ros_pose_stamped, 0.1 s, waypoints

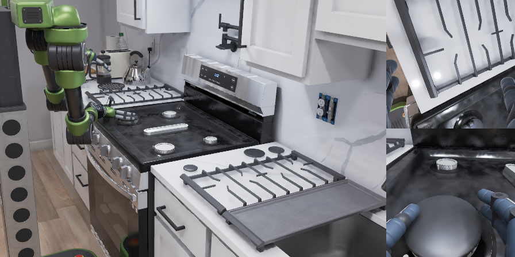R 495 296 19, 97 -2 -25, 1 -99 12, 77, tips 0 -49 145, 12 43 150, -12 47 150. L 420 599 182, 43 15 -89, 86 -37 35, 126, tips 0 75 145, 12 -74 147, -12 -74 147. Base. Camera -271 -1754 725, 46 82 -34, 88 -48 3
right_pose: {position: {x: 0.4947, y: 0.2957, z: 0.0189}, orientation: {x: 0.789, y: 0.042, z: 0.612, w: 0.045}}
right_gripper: {position: 0.0770}
right_thumb: {thumb_x: 0.0000, thumb_y: -0.0492, thumb_z: 0.1454}
right_index: {index_x: 0.0115, index_y: 0.0429, index_z: 0.1501}
right_middle: {middle_x: -0.0115, middle_y: 0.0469, middle_z: 0.1502}
left_pose: {position: {x: 0.4204, y: 0.5991, z: 0.1816}, orientation: {x: 0.796, y: 0.558, z: 0.225, w: 0.062}}
left_gripper: {position: 0.1261}
left_thumb: {thumb_x: 0.0000, thumb_y: 0.0752, thumb_z: 0.1454}
left_index: {index_x: 0.0115, index_y: -0.0741, index_z: 0.1465}
left_middle: {middle_x: -0.0115, middle_y: -0.0741, middle_z: 0.1465}
base: {forward: 0.0000, left: 0.0000, turn_left: 0.000}

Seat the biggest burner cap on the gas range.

right_pose: {position: {x: 0.4947, y: 0.2941, z: 0.0094}, orientation: {x: 0.792, y: 0.049, z: 0.606, w: 0.056}}
right_gripper: {position: 0.0893}
right_thumb: {thumb_x: 0.0000, thumb_y: -0.0521, thumb_z: 0.1454}
right_index: {index_x: 0.0115, index_y: 0.0531, index_z: 0.1487}
right_middle: {middle_x: -0.0115, middle_y: 0.0593, middle_z: 0.1484}
left_pose: {position: {x: 0.4213, y: 0.5996, z: 0.1812}, orientation: {x: 0.796, y: 0.558, z: 0.225, w: 0.062}}
base: {forward: 0.0001, left: 0.0005, turn_left: 0.000}
